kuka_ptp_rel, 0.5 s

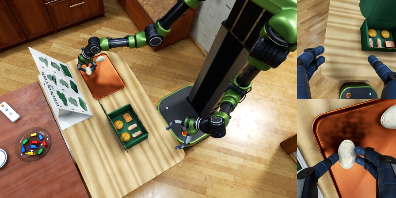R joints 23 25 63 7 -49 162, 646 -455 39, -1 -7 -100, -99 16 0, 31, tips 0 -23 144, 12 24 146, -12 24 146. L joints 24 -12 128 57 -97 66, 479 242 204, 64 -9 -76, -7 -100 6, 89, tips 0 54 146, 12 -53 147, -12 -52 147. Torso joints 638. Base. Camera 848 448 1319, -30 -36 -88, -85 53 7

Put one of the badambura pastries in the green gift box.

R: PTP_REL {A1 -1.00, A2 -1.05, A3 9.40, A4 -1.46, A5 -8.20, A6 2.38}
R: GRIP(15.2)
R: SET_index({index_x 0.0, index_y -0.9, index_z -0.5})
L: PTP_REL {A1 -0.06, A2 0.02, A3 -0.03, A4 -0.03, A5 0.03, A6 0.03}
L: GRIP(89.2)
